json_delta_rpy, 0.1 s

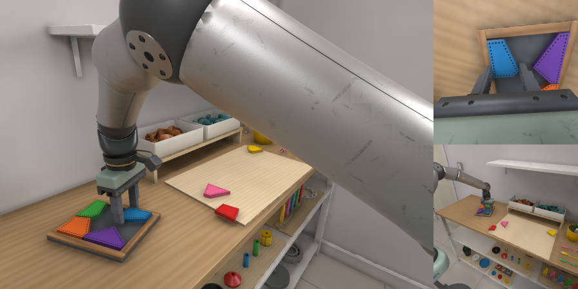R 646 29 30, 0 0 -100, -35 94 0, 47. Base. Camera 178 301 401, 57 -74 -36, -79 -62 3

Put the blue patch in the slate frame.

{"arm": {"grip": 0.40}}
